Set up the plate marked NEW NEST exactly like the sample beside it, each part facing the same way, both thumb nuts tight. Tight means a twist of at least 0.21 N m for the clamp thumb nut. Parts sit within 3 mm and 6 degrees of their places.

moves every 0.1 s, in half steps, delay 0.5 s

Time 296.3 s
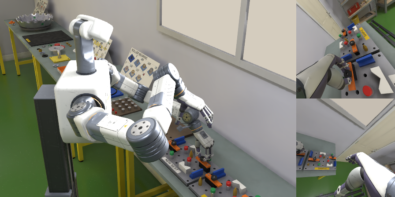C526 R540666540500600500600500501096t515488623i521606624m504606625r487607622l472604602e499633459 L566763619501600500435501576020t516472624i524437626m506437625r490458556l478458551e484704685

L500500500500622500500
L500500500500622500500
L500500500500614500500t500489497i498507498m500505498r500499500
L500498500500574500500t500496499i499502499m500502499
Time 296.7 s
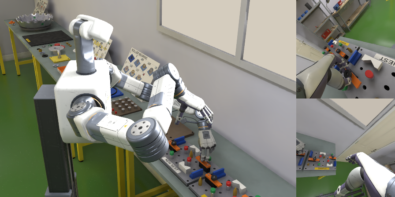C526 R540666540500600500600500501096t515488623i521606624m504606625r487607622l472604602e499633459 L566763619500600499505501600020t515472624i524437626m506437625r490458556l478458551e498699675

L500498500502530500500t500501500i500499500m500499500r500501500
L500500502502496500500t500503500i501496500m500496500r500501500e502494504
L500500502502478500500t500504500i500495500m500495500
L502502502502444500500t499507500i500492500m500491500r500500503l500501504
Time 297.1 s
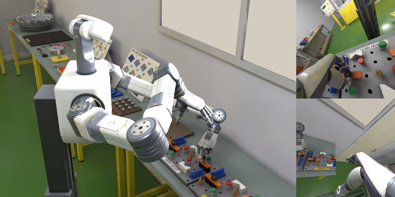C526 R540666540500600500600500501096t515488623i521606624m504606625r487607622l472604602e499633459 L566763619499600498575502567020t515472624i524437626m506437625r490458556l478458551e514692653

L500502500500410500500t499504500m500494500r500501504l500501503
L500500502500388500500i500497500r500501507l501502506e424540625
L500498504500382498500t500499500l500501503
L500498502500380498500r500500504l500500503
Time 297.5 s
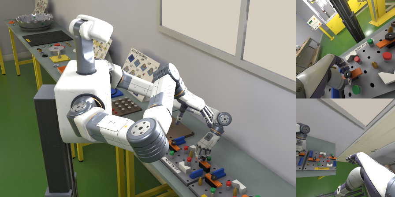C526 R540666540500600500600500501096t515488623i521606624m504606625r487607622l472604602e499633459 L566763619498600499581502558025t516475625i524434626m506435625r490458556l478458551e516690648

L498500500498380498500r500500502l500500502
L500500498498388498500r500500502l501501502
L500500498498400498500l501500501
L500498498500406498500l501500501
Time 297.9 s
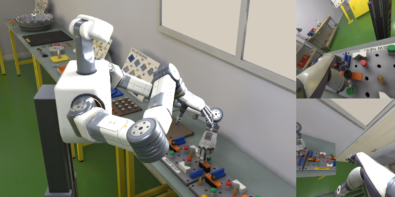C526 R540666540500600500600500501096t515488623i521606624m504606625r487607622l472604602e499633459 L566763619499600499527501596037t515479625i524428626m506428625r490460563l478461557e504697670

L500500498500410498500e456522517
L500500498500410498500
L500500498500406498500
L500498498500396498500
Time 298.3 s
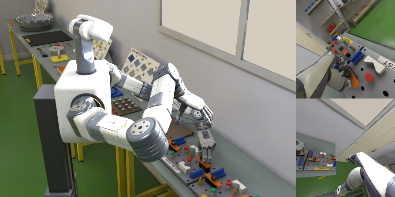C526 R540666540500600500600500501096t515488623i521606624m504606625r487607622l472604602e499633459 L566763619500600499456501590036t515478625i524428626m506428625r490460566l479461559e490700684

L502498498500388498500
L502500500500382498500
L502500500502380500500
L500502500502380500500
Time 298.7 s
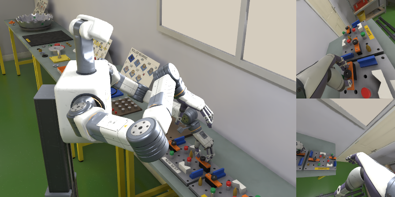C526 R540666540500600500600500501096t515488623i521606624m504606625r487607622l472604602e499633459 L566763619501600500413501550036t515478625i524428626m506428625r490459566l479461559e482706684

L500500500502380500500e528536375
L498502500504382502500
L498500498502380502500
L498500498502380502500e552488375
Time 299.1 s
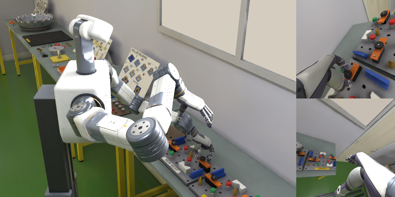C526 R540666540500600500600500501096t515488623i521606624m504606625r487607622l472604602e499633459 L566763619502600499401502487036t515478625i524428626m506428625r490459566l479461559e479716675

L498500496502388502500
L500498498502402502500e548468397
L500498498502414502500t500496500i500504500m500504500e534468389
L498500498502442502500t500494500i500506500m500505500e518478414
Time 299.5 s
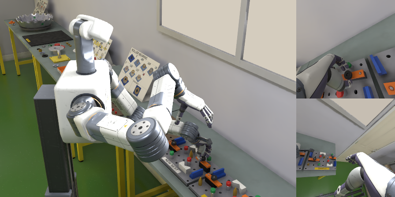C526 R540666540500600500600500501096t515488623i521606624m504606625r487607622l472604602e499633459 L566763619502600500439501421036t515478625i524428626m506428625r490459566l479461559e482724652

L496502496500474504500i500506500m500505500
L496502498500498502500t500495500i500506500m500505500
Lt500501500i500506500m501505500
Lt500501500i500506500m501505500
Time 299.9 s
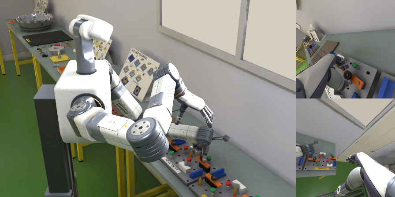C526 R540666540500600500600500501096t515488623i521606624m504606625r487607622l472604602e499633459 L567763619501600501505501400036t515478625i524428626m506428625r490459566l479461559e491721631

Li499501500m500503500
Lt500492498i499502499m500501499
L502500498500516500500t501485496i499504498m499503498r500500497l500500498e496506522
L502500500500556500500t501482495i499508497m500505497e483522574
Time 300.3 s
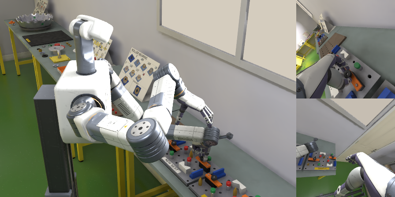C526 R540666540500600500600500501096t515488623i521606624m504606625r487607622l472604602e499633459 L566763619500600501523501403023t515473625i524435626m506434626r490459566l479461559e494718620

L500500502500596500500t501485496m500507497r500500497l501500497e464534611
L498500502500616500500r500500497
L498500502500622500500l501499498
L498500502498622500500r500500497l500500498
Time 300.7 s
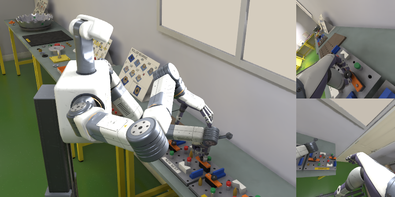C526 R540666540500600500600500501096t515488623i521606624m504606625r487607622l472604602e499633459 L566763619500600501520502402021t516472624i524436626m506436625r490459565l479461559e493718621

L500500502498622500500
L502500502498622500500t499485496r500499497l500500498
L502500502500622500500
L500500502498620500500m499505498r500499497l500499498e488448618
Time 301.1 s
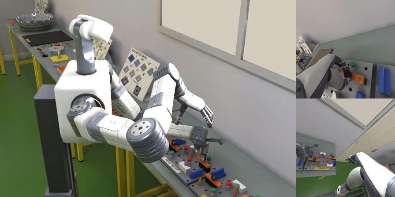C526 R540666540500600500600500501096t515488623i521606624m504606625r487607622l472604602e499633459 L566763619501600502454502411020t516472624i524437625m506437625r490460562l479460556e485724642

L500500502498618500500
L500500502498616500500
L500500502498612500500t500486497m500506498r499499499l500499499
L500500502496604500500
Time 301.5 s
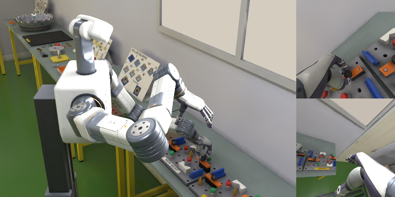C526 R540666540500600500600500501096t515488623i521606624m504606625r487607622l472604602e499633459 L566763619501600501404501471020t516472624i524437625m506437625r490459559l479460553e478722664

L502500504496596500500
L502500504498594500500
L502500502498596500500
L502500500498598500500
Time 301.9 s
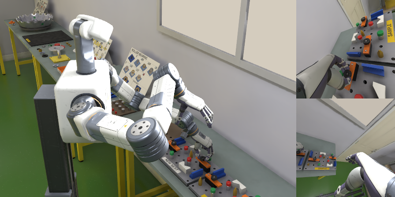C526 R540666540500600500600500501096t515488623i521606624m504606625r487607622l472604602e499633459 L566763619501600501407501537020t515471624i524437625m505436625r490459557l478459552e479713679

L502500500498606500500
L502500500498614500500
L502500500498620502500
L502500498500622502500
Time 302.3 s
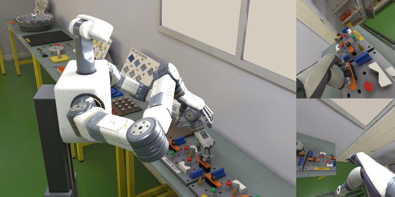C526 R540666540500600500600500501096t515488623i521606624m504606625r487607622l472604602e499633459 L566763619501600500455501589020t515471625i524436625m506436625r489458556l478459551e489701684

L500500498500622500500
L500500498500614500500t501490497i499507498m500505498
L500498500500576500500t500496499i500502499m500502499
L500498500502530500500t500501500i500499500m500499500e521480462
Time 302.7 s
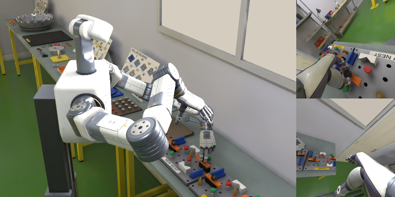C526 R540666540500600500600500501096t515488623i521606624m504606625r487607622l472604602e499633459 L566763619500600498515502599020t515471625i524436625m506436625r489458556l478459551e498699675

L500500502502496500500t499502500i500496500m500496500
L500500502502478500500t499504500i500495500m500494500
L500502500500446500500t500507500i499492500m500492500r500500503l500501501
L500502500500410498500t500505499i499494500m500495500r500501504l501502505
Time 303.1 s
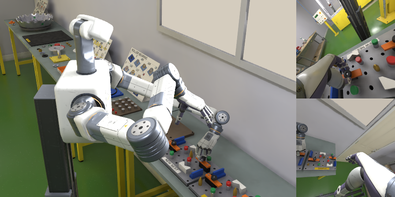C526 R540666540500600500600500501096t515488623i521606624m504606625r487607622l472604602e499633459 L566763619498600498582503557021t515472625i525437625m506436625r489458556l478459551e516691648

L500500502500388500500m501498500r500502507l500501504e426540627
L500500504500380500500
L500498502500378500500r500501505l500500502
L500498500500380498500i500501500r500500502
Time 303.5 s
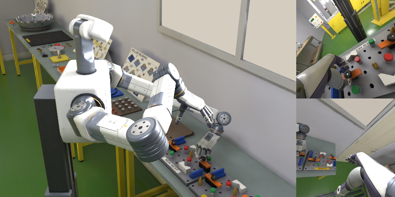C526 R540666540500600500600500501096t515488623i521606624m504606625r487607622l472604602e499633459 L566763619498600499573502568031t515477625i524431625m506430625r490458557l478459551e514691653

L500498498498390498500t500500501r500500502l501500502
L498500496498402498500l501500502e431526545
L500500498498406498500e440532525
L500500500500408498500
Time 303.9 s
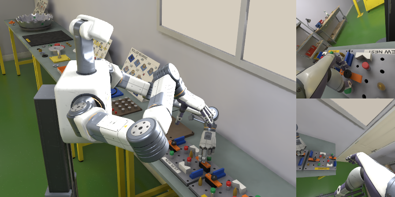C526 R540666540500600500600500501096t515488623i521606624m504606625r487607622l472604602e499633459 L566763619499600499517501598037t515479624i524427625m506428625r490460563l478460556e504697670

L502498500500408498500l500501501
L500500498500402498500e459554471
L500500498500396498500
L500500498502386498500
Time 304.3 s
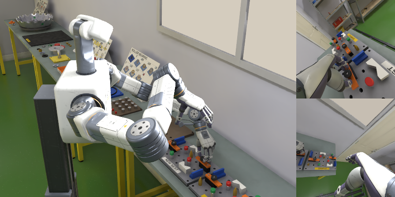C526 R540666540500600500600500501096t515488623i521606624m504606625r487607622l472604602e499633459 L566763619500600499443501582036t515479625i524428625m507428625r490460566l479460558e487703684

L502498500502382498500
L502500498502380500500
L502500500502380500500e518546378
L500500498504380502500
